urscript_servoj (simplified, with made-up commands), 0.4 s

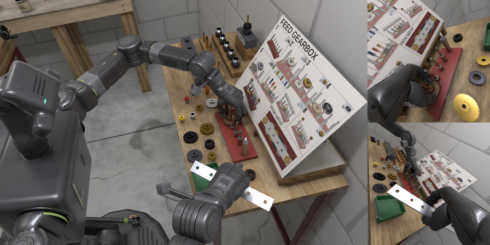R joints 106 59 -82 118 -96 44 -162, 508 -107 138, 25 28 -93, 62 69 37, 26, tips 15 26 124, 23 67 125, 6 67 125, -10 43 56, -22 42 51. L joints 104 51 -89 93 88 -58 9, 591 204 44, 0 0 -100, -82 57 0, 30, tips 15 -24 124, 24 -69 126, 7 -69 126, -10 -40 66, -22 -39 59. Torso joints 183. Base. Camera 404 -448 782, 2 67 -74, 98 -14 -10
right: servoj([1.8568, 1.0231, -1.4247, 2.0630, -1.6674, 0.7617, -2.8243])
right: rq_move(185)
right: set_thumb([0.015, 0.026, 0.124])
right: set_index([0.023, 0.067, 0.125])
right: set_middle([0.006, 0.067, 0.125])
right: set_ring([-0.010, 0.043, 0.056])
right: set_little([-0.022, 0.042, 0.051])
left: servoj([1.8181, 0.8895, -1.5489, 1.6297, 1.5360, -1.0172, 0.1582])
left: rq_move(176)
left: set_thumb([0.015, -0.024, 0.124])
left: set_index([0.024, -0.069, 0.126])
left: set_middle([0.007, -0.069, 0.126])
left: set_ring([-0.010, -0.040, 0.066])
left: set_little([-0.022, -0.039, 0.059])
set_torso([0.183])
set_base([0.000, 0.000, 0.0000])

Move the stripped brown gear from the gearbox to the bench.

right: servoj([1.8574, 1.0229, -1.4243, 2.0627, -1.6666, 0.7624, -2.8245])
right: rq_move(225)
right: set_thumb([0.018, 0.050, 0.116])
right: set_index([0.022, 0.053, 0.122])
right: set_middle([0.006, 0.055, 0.120])
right: set_little([-0.021, 0.042, 0.051])
left: servoj([1.8158, 0.8903, -1.5492, 1.6300, 1.5341, -1.0149, 0.1577])
left: rq_move(182)
left: set_thumb([0.015, -0.026, 0.124])
left: set_index([0.024, -0.067, 0.126])
left: set_middle([0.006, -0.067, 0.126])
left: set_little([-0.021, -0.039, 0.059])
set_base([0.000, 0.000, 0.0002])
